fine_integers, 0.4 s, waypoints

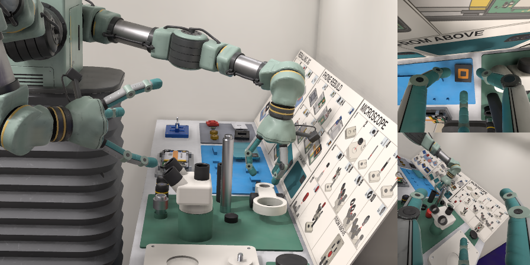R 284 -423 1029, 82 57 -7, 57 -82 3, 142, tips 0 -82 147, 71 41 147, -71 41 147. L 579 -50 811, -13 8 -99, 37 -92 -12, 55, tips 0 36 147, 31 -18 147, -31 -18 147. Base. Camera 346 -1602 1313, 4 97 -25, 100 -3 3
28383,-42291,102892,-19497,-6394,-18336,14210,0,-8181,14668,7074,4072,14674,-7075,4072,14674,57944,-5037,81088,-29796,-5766,1721,5539,0,3561,14667,3132,-1808,14693,-3064,-1756,14694,0,0,0

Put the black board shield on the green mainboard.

28407,-42358,102854,-19495,-6399,-18340,14210,0,-8180,14669,7073,4070,14675,-7073,4070,14675,56898,-3421,81138,-29803,-5768,1726,5553,0,3595,14695,3145,-1806,14687,-3078,-1754,14688,824,-1262,1
